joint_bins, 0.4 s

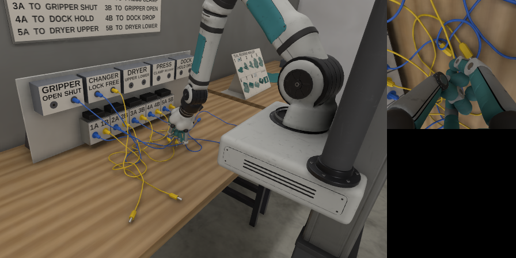R joints 10 42 127 15 -20 -149, 552 -111 60, 47 -17 -86, -45 80 -41, 27, tips 0 29 99, 8 -3 147, 16 22 108, -5 7 147, 15 4 119. Torso joints 784. Base. Camera -81 675 593, 51 -74 -45, -80 -60 9

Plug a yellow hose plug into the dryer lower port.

116 126 132 157 125 119 42 128 128 128 128 128 128 128 128 128 128 128 128 128 128 128 128 128 128 128
